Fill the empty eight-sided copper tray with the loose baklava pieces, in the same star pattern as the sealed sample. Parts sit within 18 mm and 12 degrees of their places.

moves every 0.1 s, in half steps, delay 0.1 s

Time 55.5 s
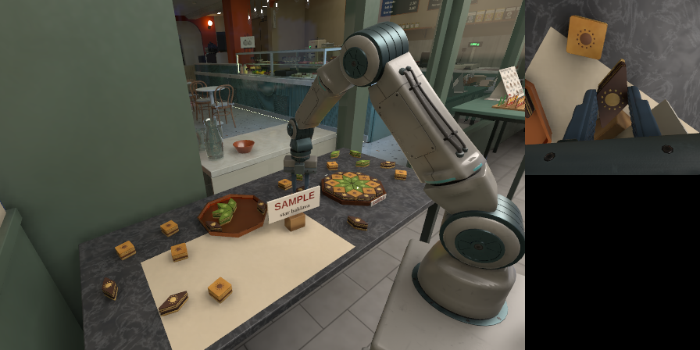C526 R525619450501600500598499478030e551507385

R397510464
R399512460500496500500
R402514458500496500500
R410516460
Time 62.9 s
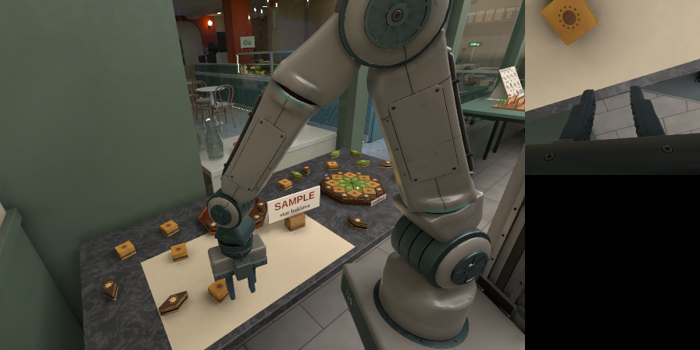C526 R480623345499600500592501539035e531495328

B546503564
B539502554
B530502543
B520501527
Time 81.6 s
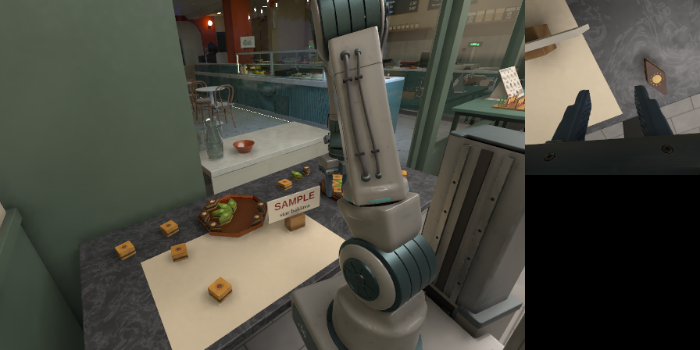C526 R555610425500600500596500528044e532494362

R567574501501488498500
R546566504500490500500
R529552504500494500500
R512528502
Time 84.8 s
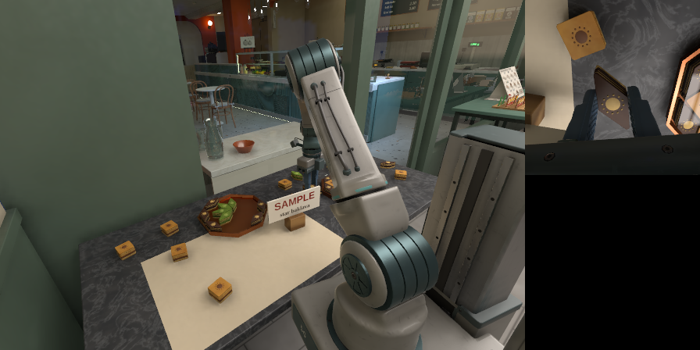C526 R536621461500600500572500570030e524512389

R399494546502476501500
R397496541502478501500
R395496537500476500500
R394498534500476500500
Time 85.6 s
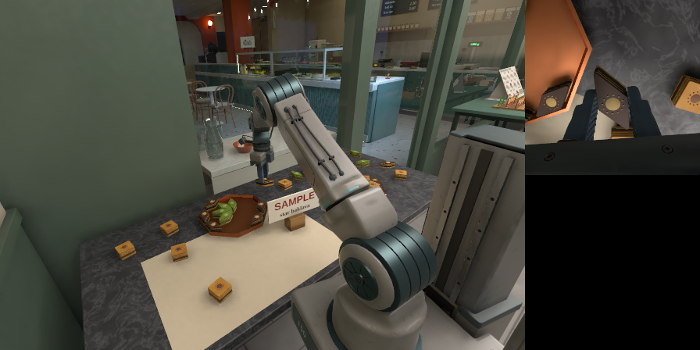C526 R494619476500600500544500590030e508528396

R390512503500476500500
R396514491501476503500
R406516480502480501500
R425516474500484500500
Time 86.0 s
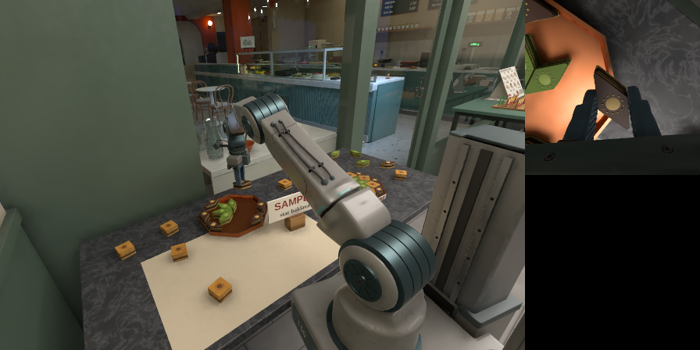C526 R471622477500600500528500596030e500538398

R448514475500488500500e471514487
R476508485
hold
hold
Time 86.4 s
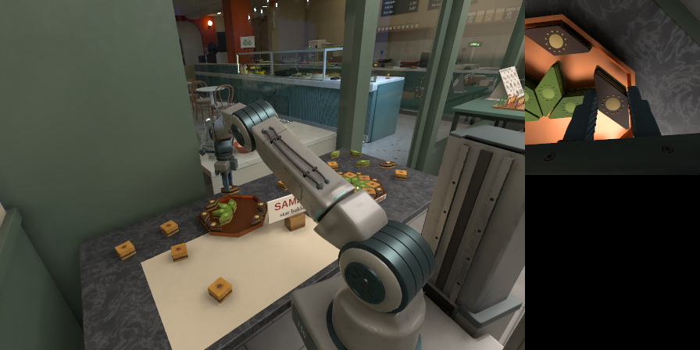C526 R459625472501600500520500598030e494541396

R501500503500498500500
R500500500
hold
hold
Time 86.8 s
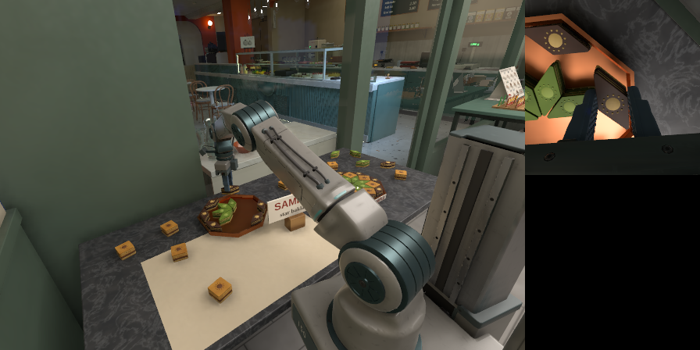C526 R459625473501600500519500598030e494541396

R498502499
R498508499
R498514499
R498518499
R500528500
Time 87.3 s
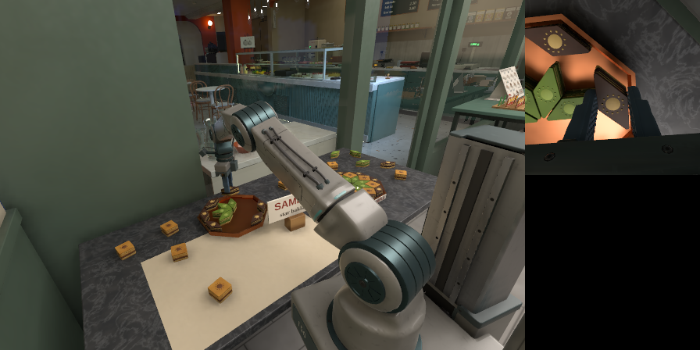C526 R459626473501600500519500598030e493542396

R500536500
R499532502
R500518504
R500508504
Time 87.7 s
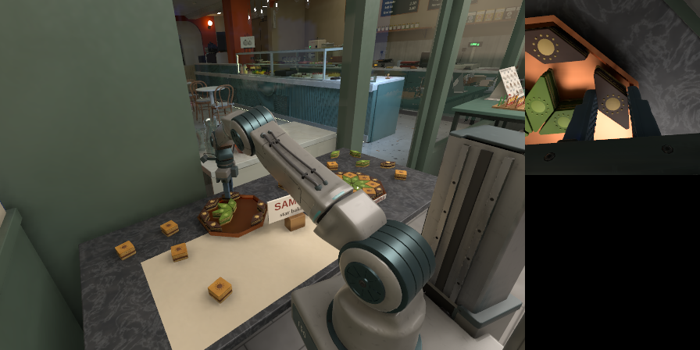C526 R458633473501600500519500598030e493545397

hold
hold
hold
R501500498499498502514
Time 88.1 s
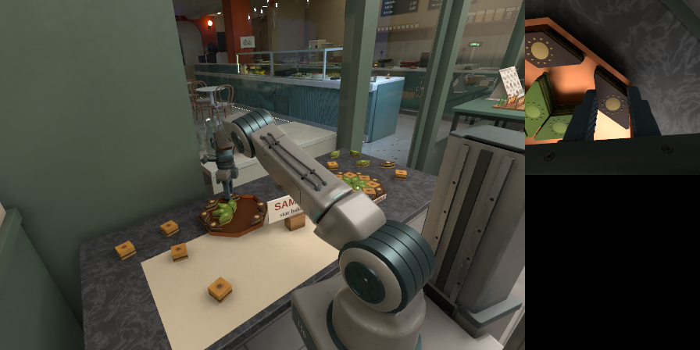C526 R458634473501600500519500598030e493546398

R501500498499498502505
R500500500500500500500
hold
R500488500
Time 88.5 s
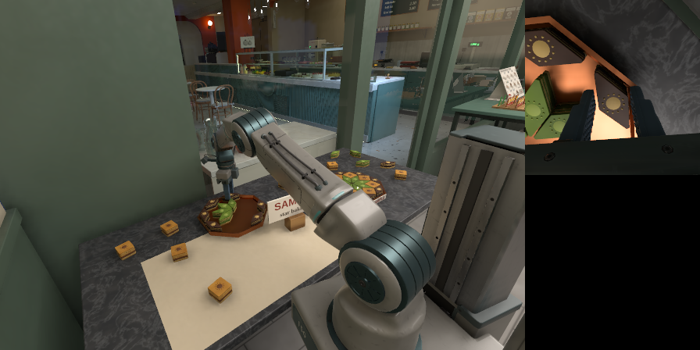C526 R458634473500600500518500598035e493546398

R502468501
R489454487500504500500
R465454463500514500500
R442460442500520500500
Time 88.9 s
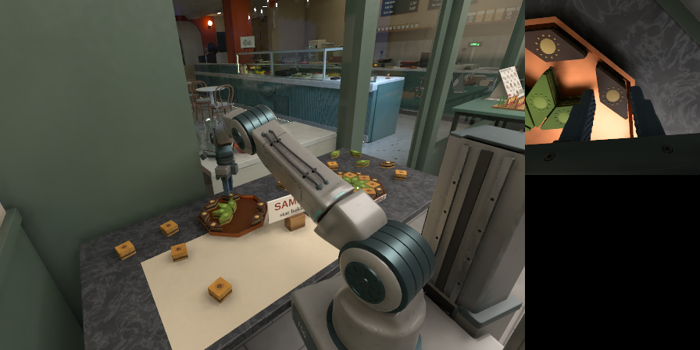C526 R458628473500600500520500598035e493543397

R432470432500522500500
R429480429500524500523
R427488428500524500500
R425494427500524500500
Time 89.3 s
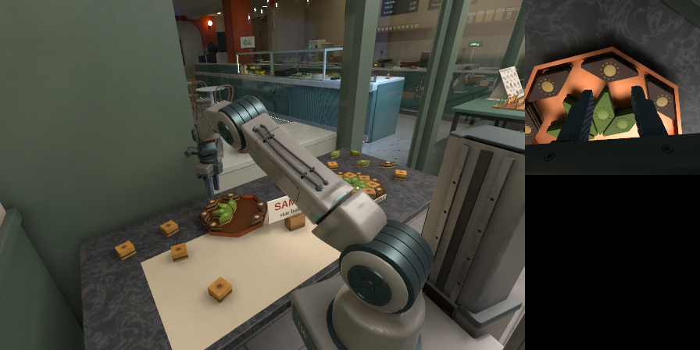C526 R444622459500600500535500594053e487537387

R427498428500524500500
R427502428500524500500
R427508428498522499500
R431516430498522499500
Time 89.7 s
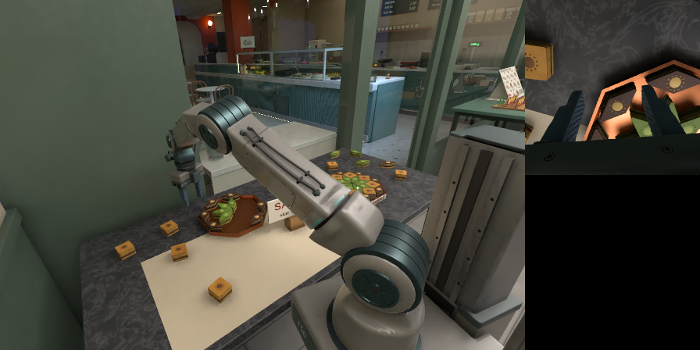C526 R428621444500600501552500586058e479535377

R435522434500522500500
R447524447499518502500
R460526461499514502500
R478522477500510500500
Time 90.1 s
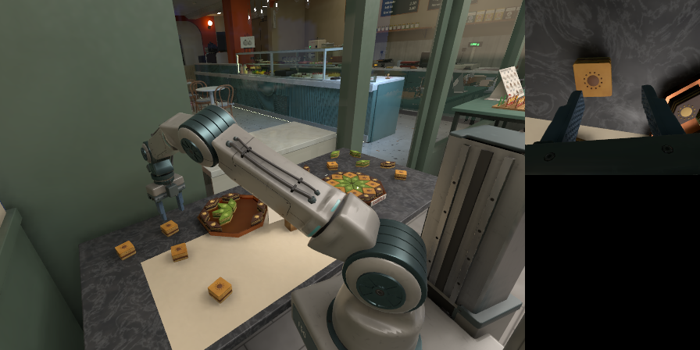C526 R414625430500600500564500577058e472539370

hold
R498500499
hold
R500500500
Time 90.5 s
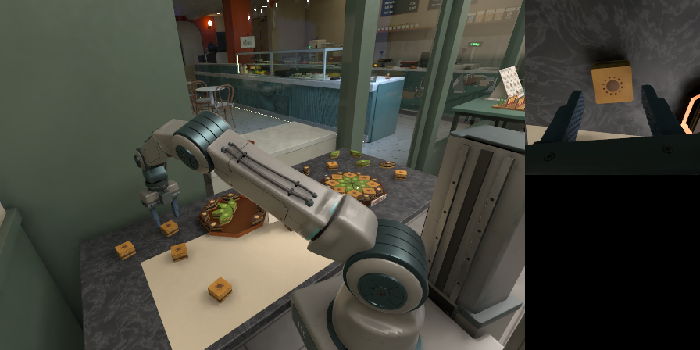C526 R412628427500600500567500574058e470541368

R500508500
R499522502
R498530504
R499526502
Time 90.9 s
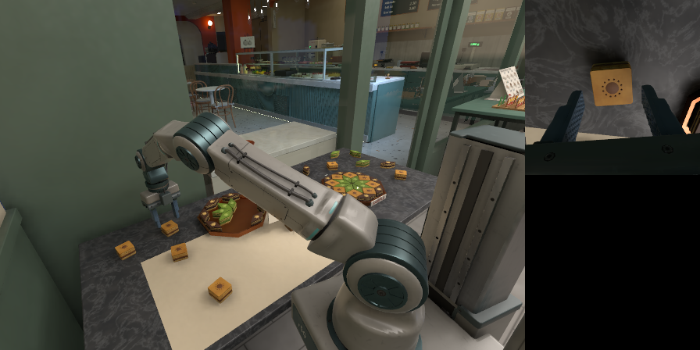C526 R412630427500600500567500574058e469542368

R500514500
hold
hold
R500500500500500500483
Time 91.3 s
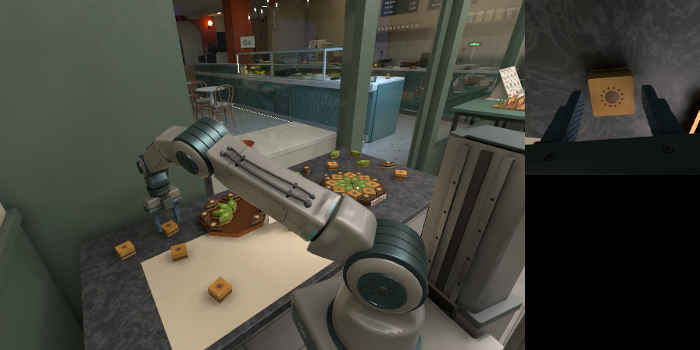C526 R411634428500600500567500574058e469544369

hold
hold
hold
R500496500
R500480500500500500496
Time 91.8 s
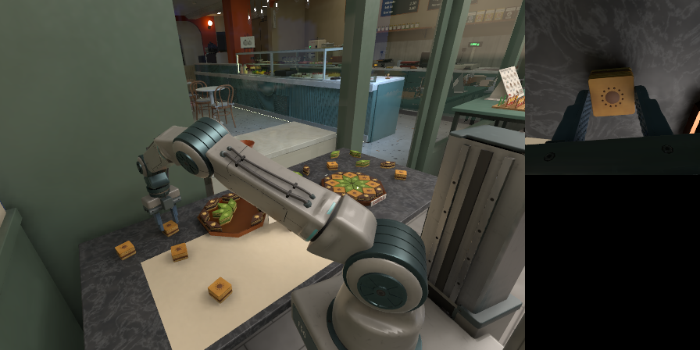C526 R411634428500600500567500574044e469544369

R504460502
R523446517500506500500e514470496
R548444534500512500500
R566452546500514500500
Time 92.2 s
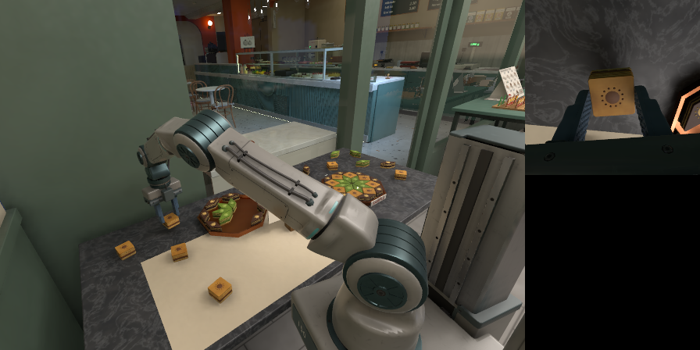C526 R414625430500600500569500572044e470540368

R577466552500514500500
R581480556500514500500
R582490559500514500500
R578502554500514500500
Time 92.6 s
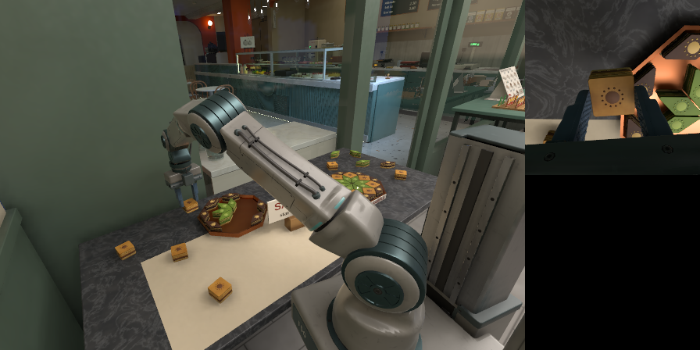C526 R431619441500600500577500564044e477532372

R570514548500512500500
R551524536501510498500
R533528524501508498500
R515520510
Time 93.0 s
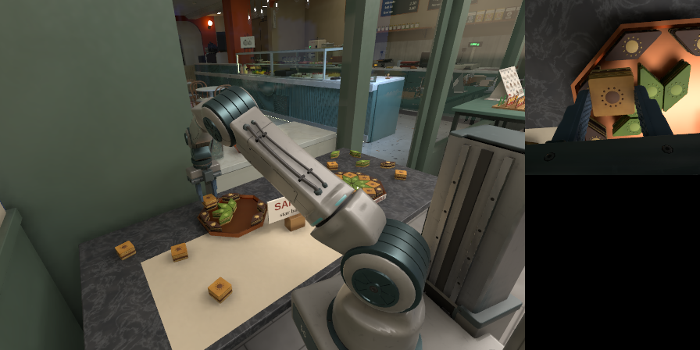C526 R444622451500600500582500558044e483531378

hold
hold
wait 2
R501500498
R501504498499498502500
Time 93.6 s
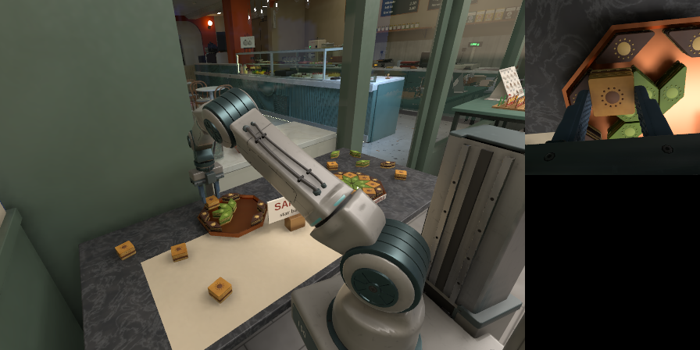C526 R445624451500600500582500557044e483532379

R501510498
R500516500
R500524500
R500528500
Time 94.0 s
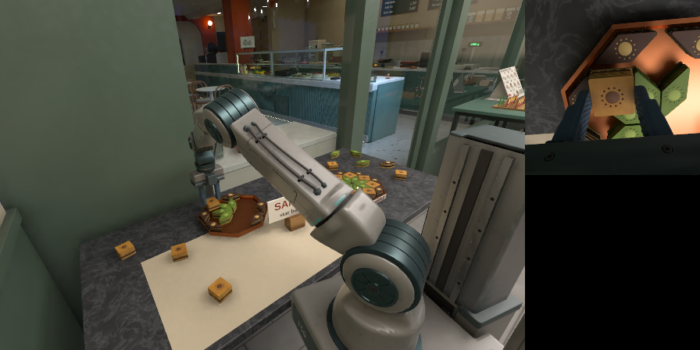C526 R445626451499600500582500557044e483533379

R502524501
R502518501
hold
R501502498
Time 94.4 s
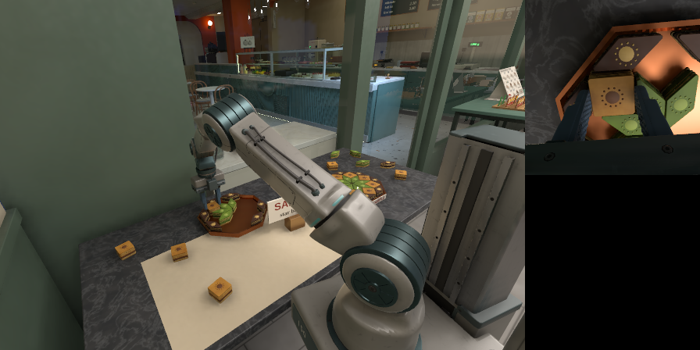C526 R445631451500600500582500557044e482535380

hold
hold
R500500500500500500514
R500500500500500500505
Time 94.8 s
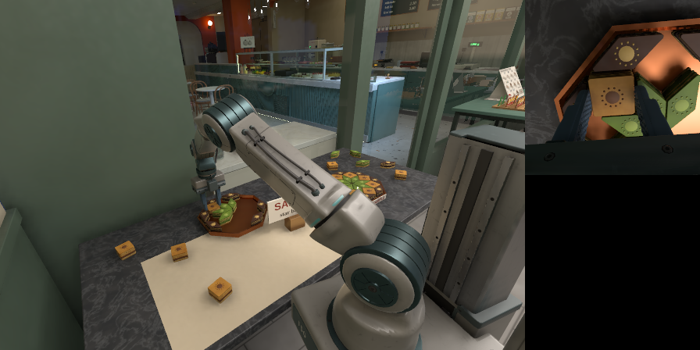C526 R445632451500600500582500557044e482535380

hold
hold
R500496500
R500478500
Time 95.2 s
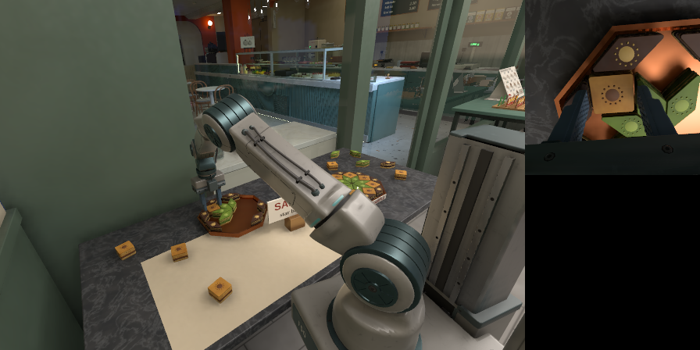C526 R445632451500600500582500557049e482535380

R496460495
R474454477500498500500
R448460457501496498500
R429470442501494498500
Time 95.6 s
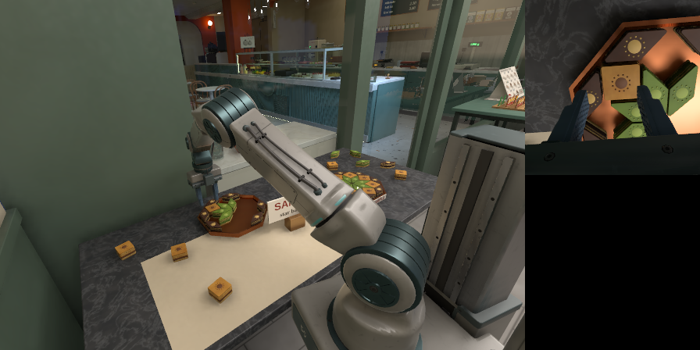C526 R442624448499600500581500558049e482532378

R423480437500492500509
R422488434498492499500
R421492436500492500500
R419498435500492500500
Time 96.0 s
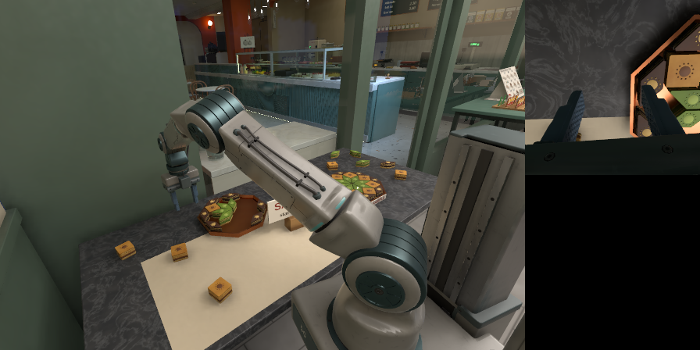C526 R425620435500600500578500562058e477531370

R420500433499492502500e466524466
R420504433499494502500
R420508433500494500500
R421512436500492500500
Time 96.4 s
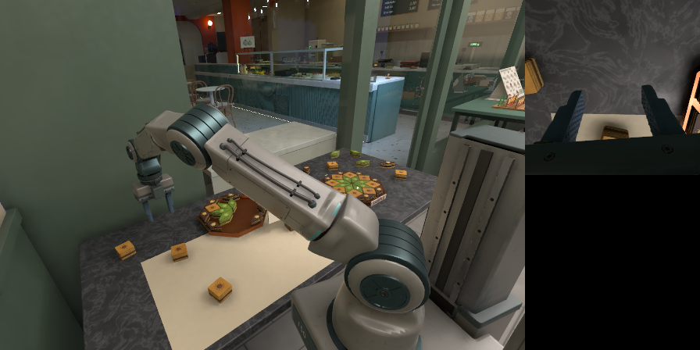C526 R408620420500600500575500567058e470536363

R423516437500492500500
R428520439500494500500
R432524444500494500500
R448528457499494502500
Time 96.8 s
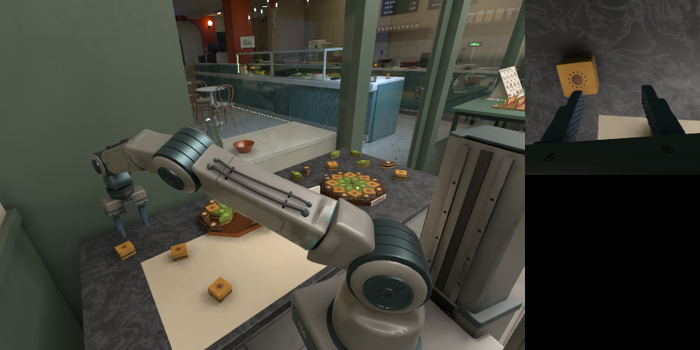C526 R392624407501600500571500570058e463546359

R466526471499496502500
R484514487
hold
hold
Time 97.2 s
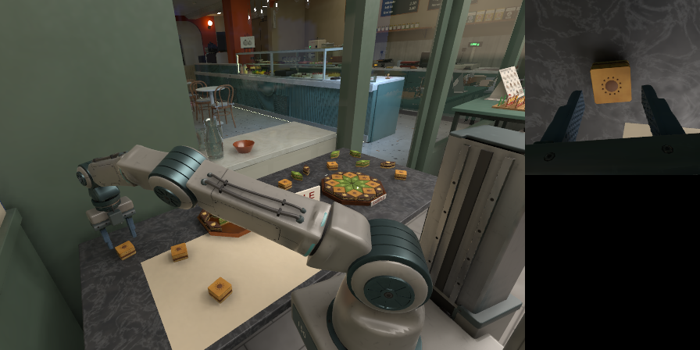C526 R385628402500600500569500572058e459554358

hold
R498514499
R497530501
R497532501
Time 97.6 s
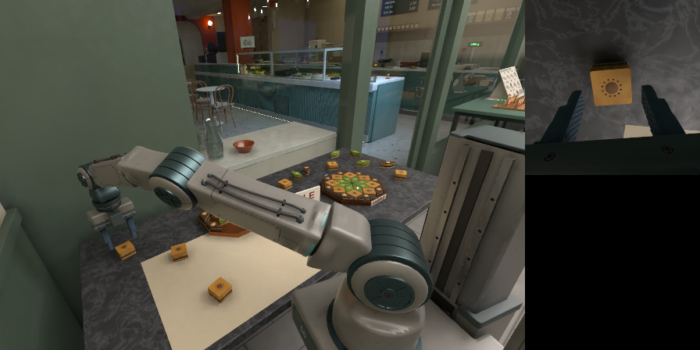C526 R385629402500600500569500572058e459554358

R500520500
R501510498
hold
hold
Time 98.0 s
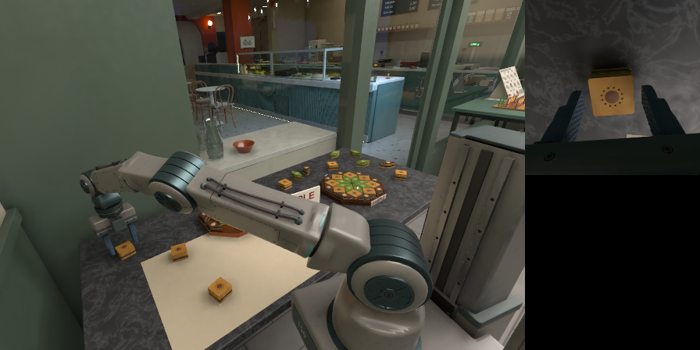C526 R385634402500600500569500572058e459557358

R500498500500500500483
hold
hold
hold
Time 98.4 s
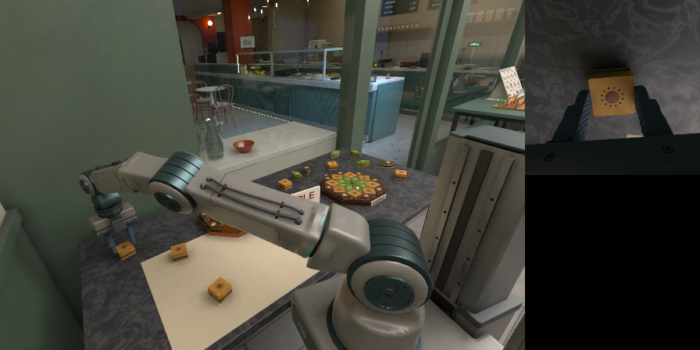C526 R385634402500600500569500572044e459557358

R500496500
R500480500500500500496
R505460503
R534450518500492500500
R564452534500482500500
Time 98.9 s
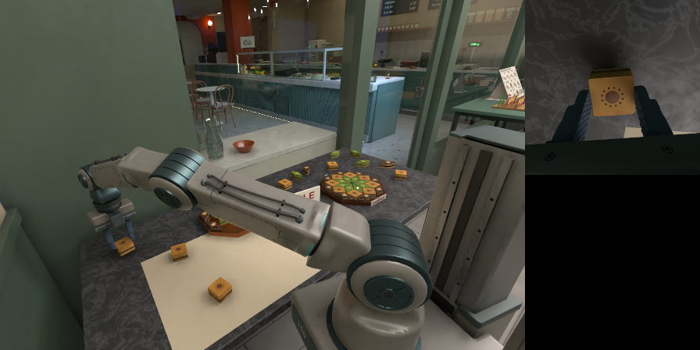C526 R386629402500600500569500573044e459555358

R585458545500476500500
R592468548501474498500
R596476550501474498500
R598482554500476500500
